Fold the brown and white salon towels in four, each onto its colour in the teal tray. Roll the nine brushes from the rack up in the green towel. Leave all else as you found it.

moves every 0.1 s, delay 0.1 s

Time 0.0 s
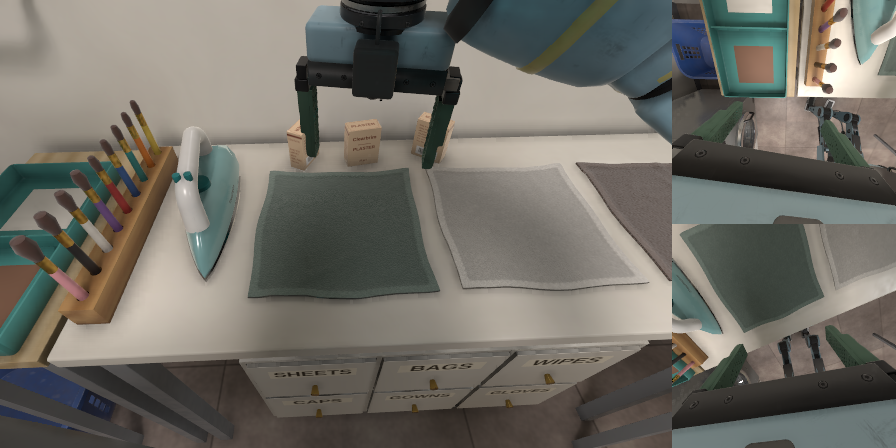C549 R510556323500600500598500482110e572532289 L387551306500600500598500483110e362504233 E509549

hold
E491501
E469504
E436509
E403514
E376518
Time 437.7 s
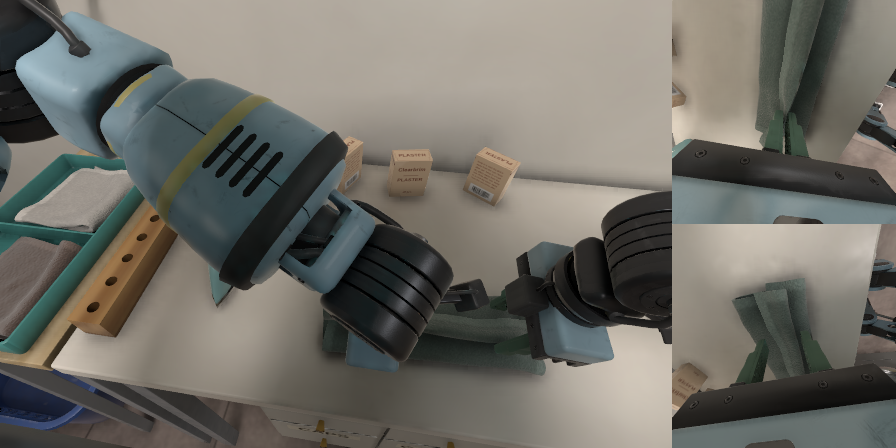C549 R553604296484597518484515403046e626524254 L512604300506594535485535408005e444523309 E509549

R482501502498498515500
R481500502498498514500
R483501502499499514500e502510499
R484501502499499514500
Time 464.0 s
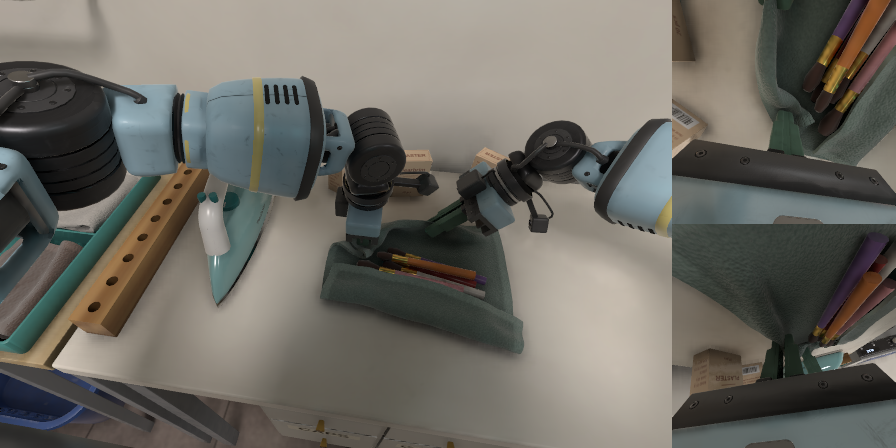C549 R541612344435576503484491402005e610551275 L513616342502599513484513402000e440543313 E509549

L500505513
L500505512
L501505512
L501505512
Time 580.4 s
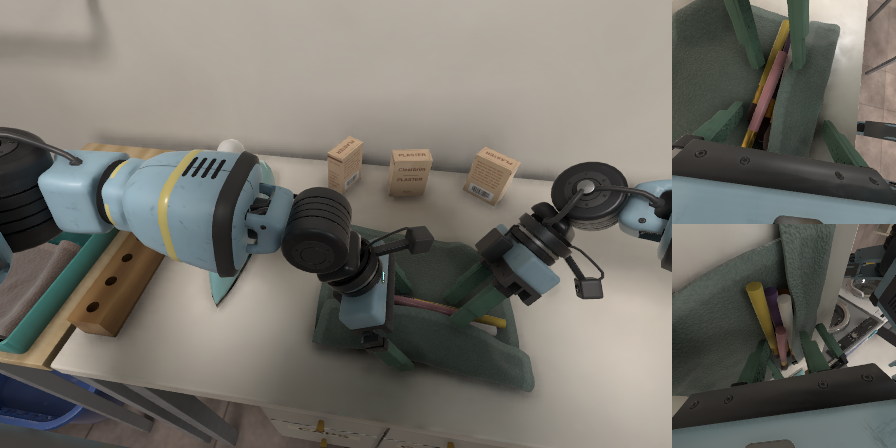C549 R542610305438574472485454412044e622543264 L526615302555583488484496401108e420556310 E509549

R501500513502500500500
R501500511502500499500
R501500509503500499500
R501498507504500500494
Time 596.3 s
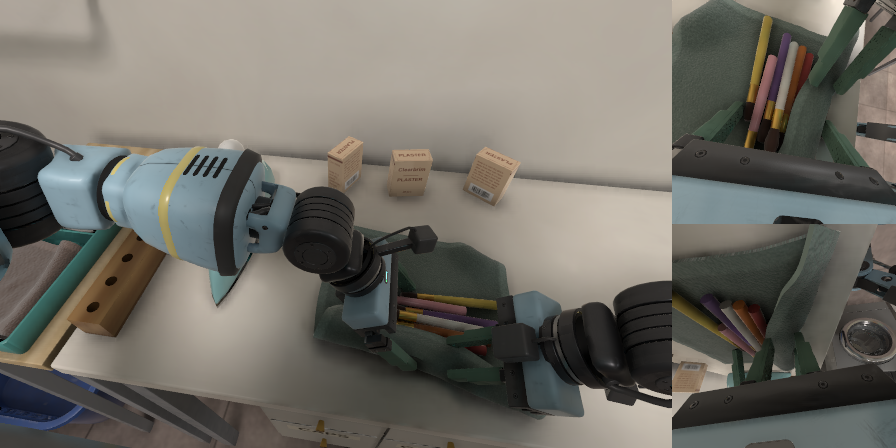C549 R538611288446581523484516403029e633537248 L527614302555583489484498401108e421554311 E509549

R500503500 L506499500
R500503500 L506500500
R501503500 L504501499
L502502499499500500500
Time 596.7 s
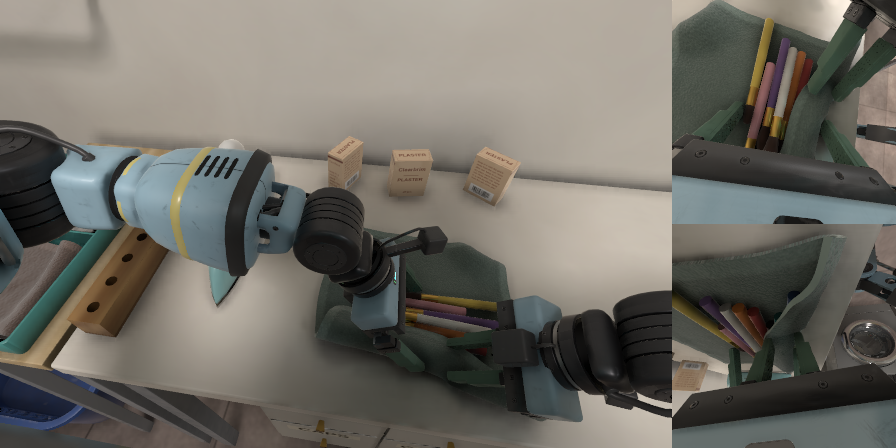C549 R538611288447581524484518403029e633538248 L530614301555583489483498401108e423554311 E509549

R500503500
R500503500499500500497 L500502500499500500500
hold
R501503501499500500497
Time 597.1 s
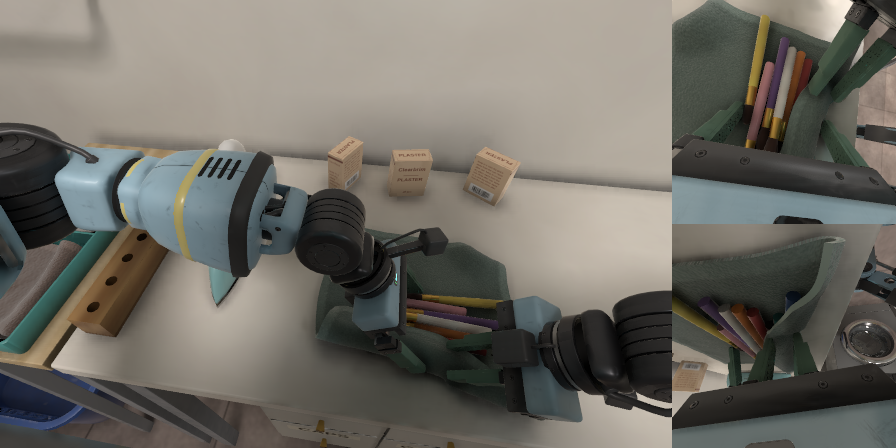C549 R538612288446581523484517403026e633538248 L530615301555583488483496401108e424555311 E509549

L500501500
R500502500499500500497
hold
R500502500499500500497
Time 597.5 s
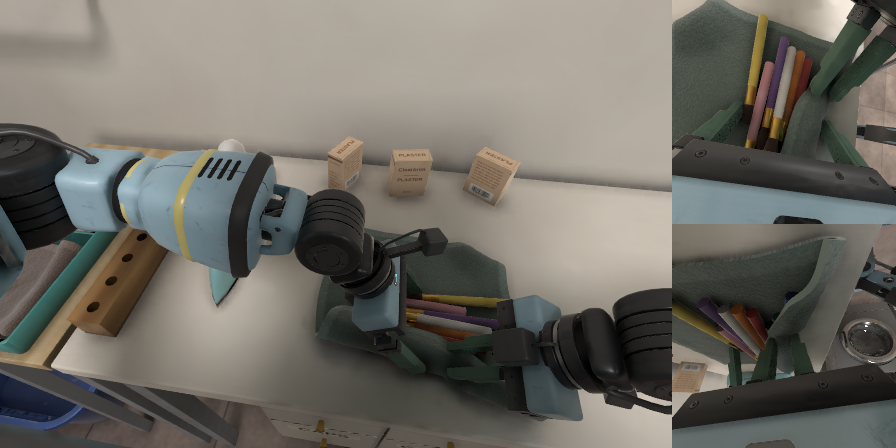C549 R538612288446581522484516403020e633538247 L530615301555583488483497401108e424555311 E509549

hold
R500501500498500500496
hold
R500501500498500500496
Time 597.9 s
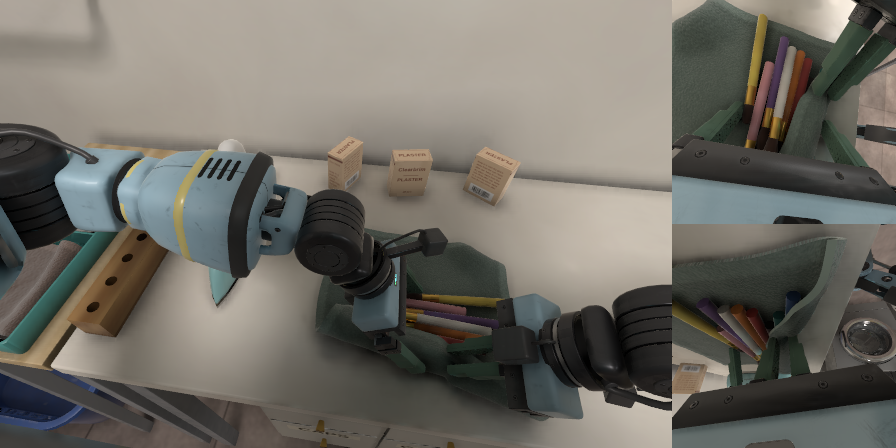C549 R538611288446581521483515402015e633537248 L530615301555583488483497401108e424555311 E509549

hold
R500501499498500500496
hold
R500502500498500500500
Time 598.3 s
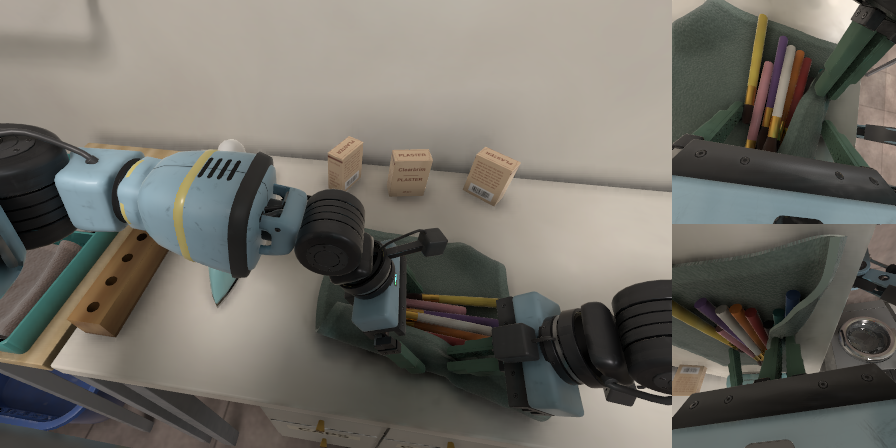C549 R538611288446582520483513402008e633537248 L530615301555583488483497401108e424555311 E509549

hold
R500501500498499500500
hold
R500502500
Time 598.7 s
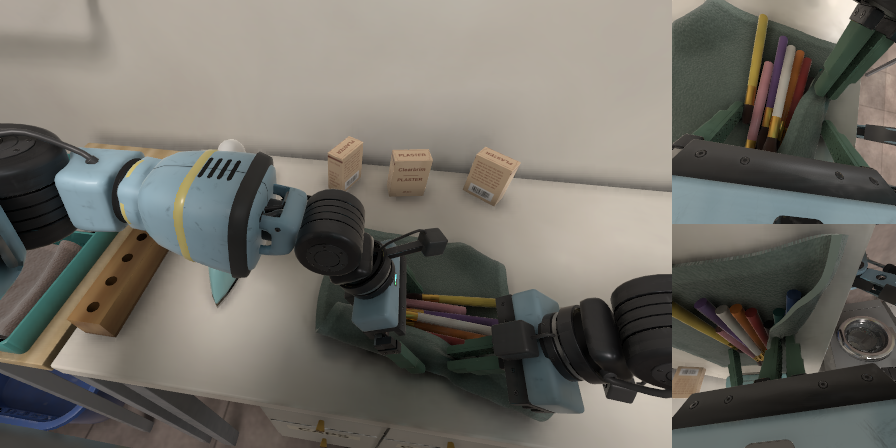C549 R538611288445582518484511402007e633537248 L530615301555583488483497401108e424555311 E509549

hold
hold
hold
hold
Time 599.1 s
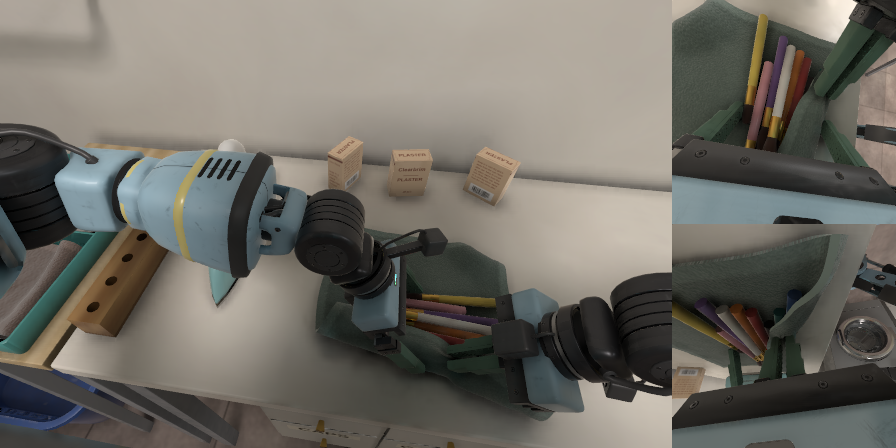C549 R538611288445582518484511402007e633536248 L530615301555583488483497401108e424555311 E509549

hold
hold
hold
hold
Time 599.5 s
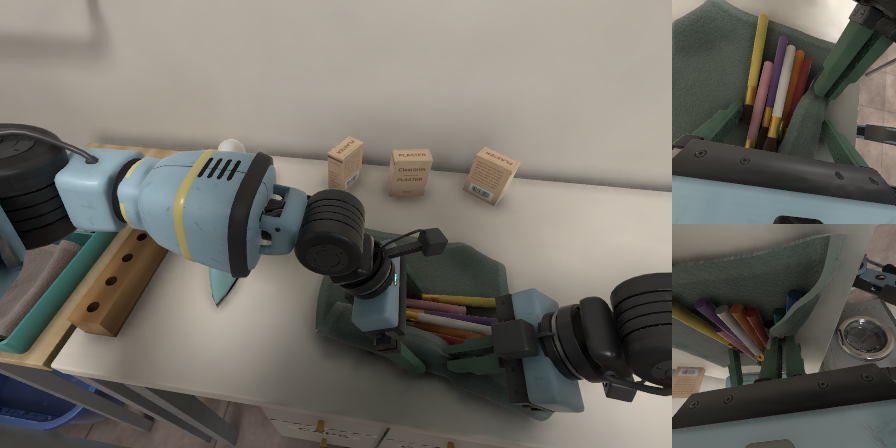C549 R538611288445582518484511402007e633536248 L530615301555583488483497401108e424555311 E509549

hold
hold
hold
hold
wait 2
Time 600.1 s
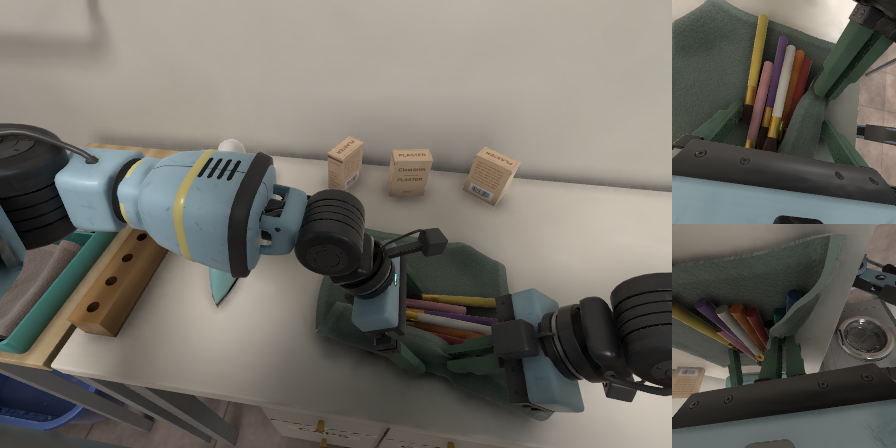C549 R538611288445582518484511402007e633536248 L530615301555583488483497401108e424555311 E509549

hold
hold
hold
hold
hold
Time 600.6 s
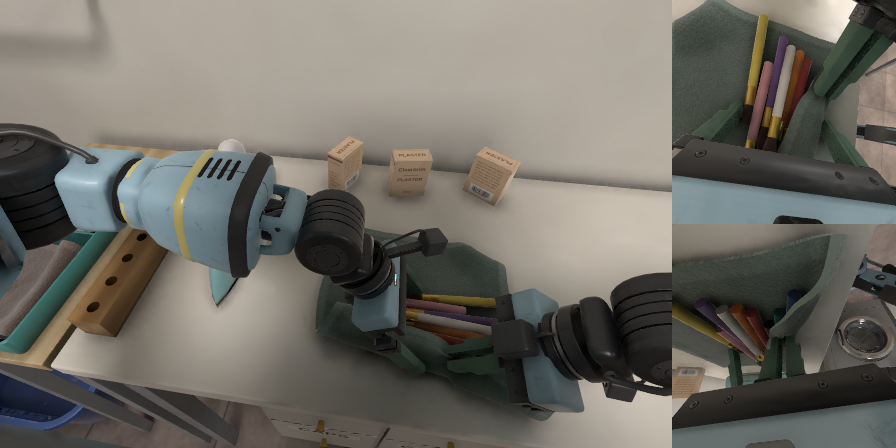C549 R538611288445582518484511402007e633536248 L530615301555583488483497401108e424555311 E509549

hold
hold
hold
hold
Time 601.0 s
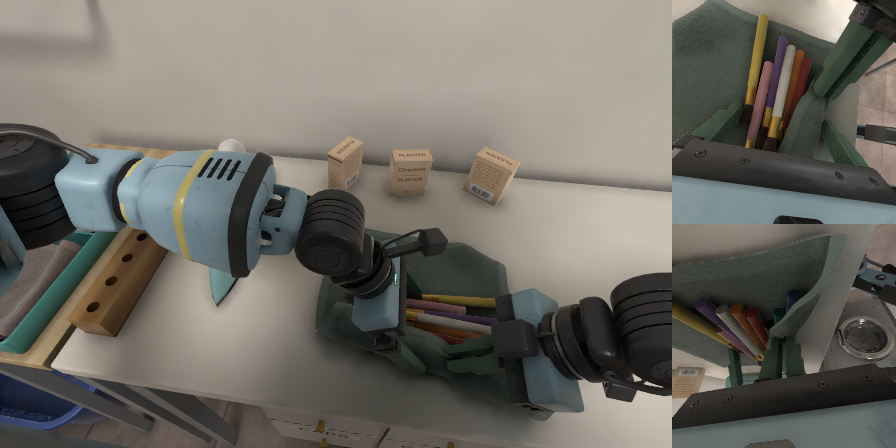C549 R538611288445582518484511402007e633537248 L530615301555583488483497401108e424555311 E509549

hold
hold
hold
hold
hold
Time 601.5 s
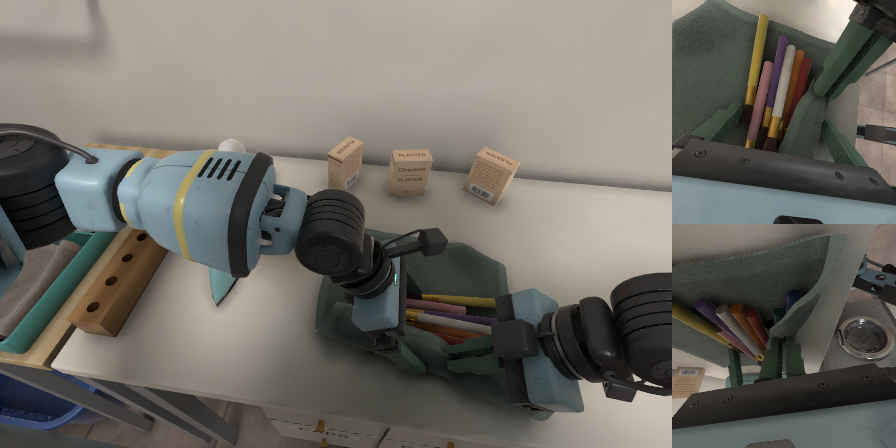C549 R538611288445582518484511402007e633537248 L530615301555583488483497401108e424555311 E509549

R500500499498500500500
R500497499
R500496500498500500500
R500496500497500500495
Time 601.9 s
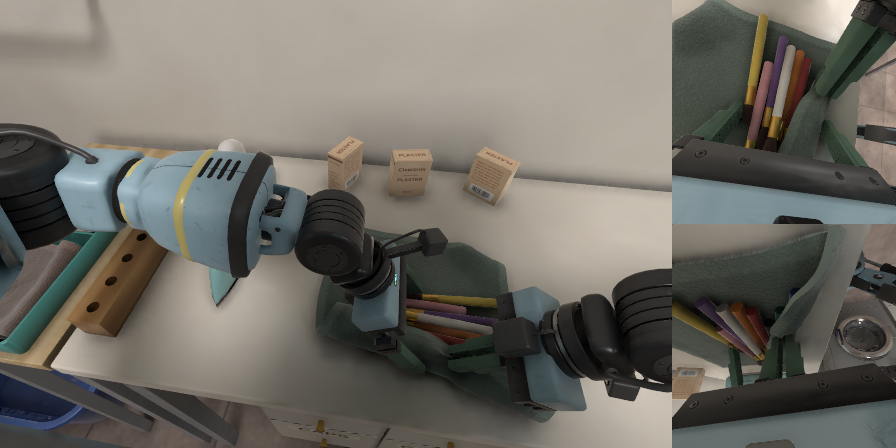C549 R538610288445582517484509402006e633536248 L530615301555583488483496401108e424555311 E509549

R500495500497500500500
R500494500497500500500
R500493501497500501500
R500493501497500501500
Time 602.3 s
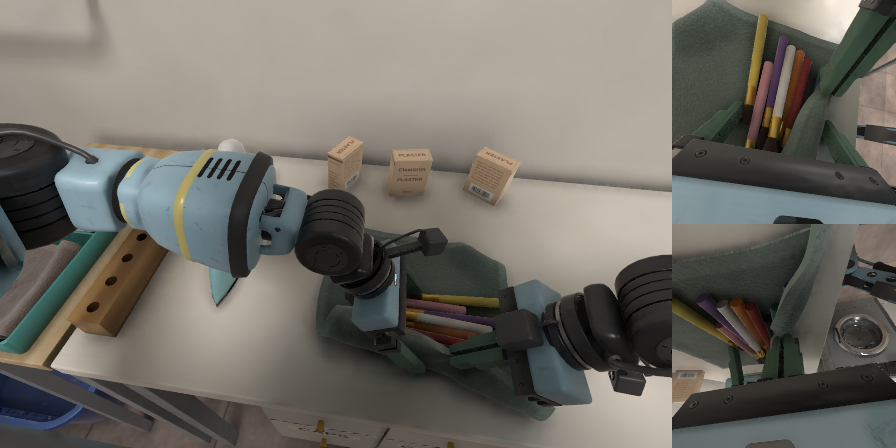C549 R538608288445582513484505401003e632535248 L530615301555583488483497401108e424555311 E509549

R500494502497500500500
R500494502497500500500
hold
hold
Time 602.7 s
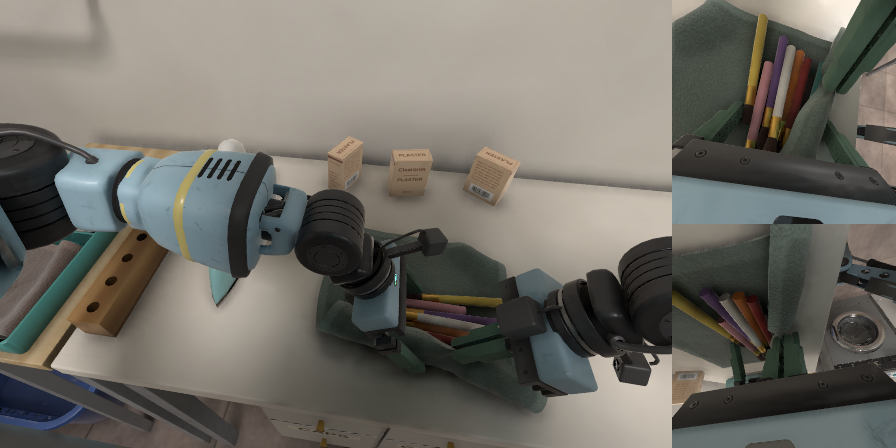C549 R538605289444583510484501401003e632534248 L530615301555583488483497401108e424555311 E509549

hold
R500500500
hold
hold
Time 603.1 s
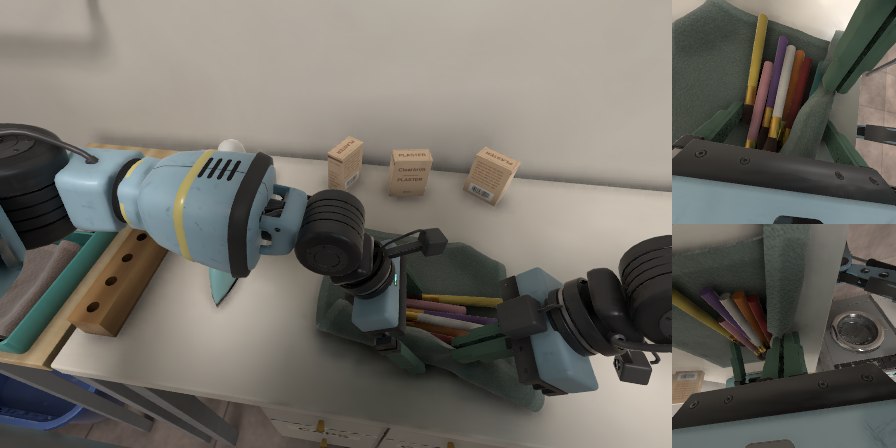C549 R538605289444583510484501401003e632534248 L530615301555583488483497401108e424555311 E509549

hold
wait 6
R501498502
R501497504499500500500
R501497505 L501501500499500500500
